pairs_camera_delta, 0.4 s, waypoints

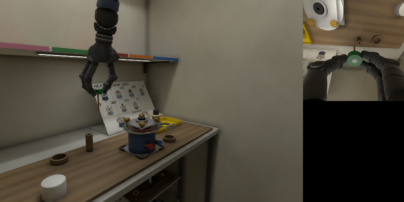R -207 -46 701, -20 92 34, -67 12 -73, 32, tips 0 -27 176, 15 29 178, -15 27 178. Base. Camera 344, 1 -99 -17

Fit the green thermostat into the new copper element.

position x=+164 y=+3 z=+21 rotation rx=-0.3 ry=+0.1 rz=-0.3 grip=-15 thumb thumb_x=+0 thumb_y=+13 thumb_z=-4 index index_x=+0 index_y=-10 index_z=-3 middle middle_x=+0 middle_y=-10 middle_z=-3 | base forward=+0 left=+0 turn_left=+0.0
